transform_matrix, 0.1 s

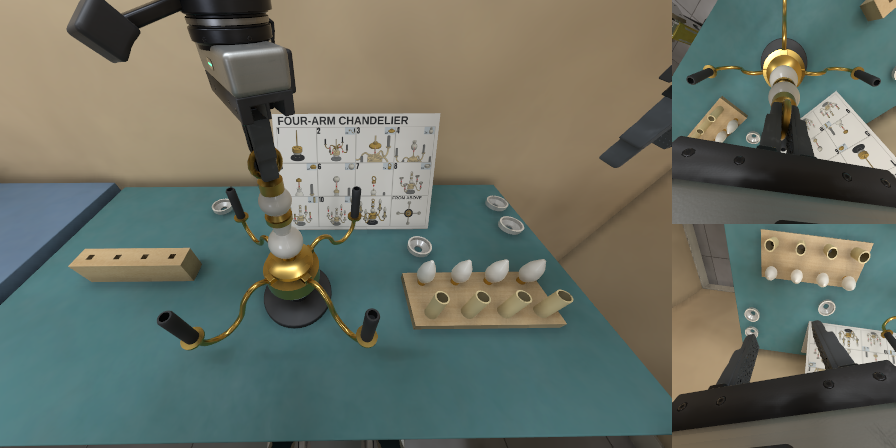R 364 -351 356, 20 -8 -98, -32 94 -14, 64. L 362 85 328, 0 0 -100, 84 55 0, 8. Base. Head 0 46. Camera 120 0 477, 70 0 -72, 0 -100 0
right matrix: -0.926 -0.322 0.197 0.364 -0.343 0.936 -0.081 -0.351 -0.159 -0.143 -0.977 0.356; gripper: 0.064
left matrix: -0.546 0.838 -0.001 0.362 0.838 0.546 0.000 0.085 0.000 -0.001 -1.000 0.328; gripper: 0.008
base: 0.000 0.000 0.000
head: -0.001 0.800

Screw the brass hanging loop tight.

right matrix: -0.926 -0.322 0.197 0.364 -0.343 0.936 -0.080 -0.352 -0.159 -0.142 -0.977 0.356
left matrix: -0.201 0.980 -0.005 0.363 0.980 0.201 0.001 0.084 0.002 -0.005 -1.000 0.327; gripper: 0.000
head: 0.001 0.797
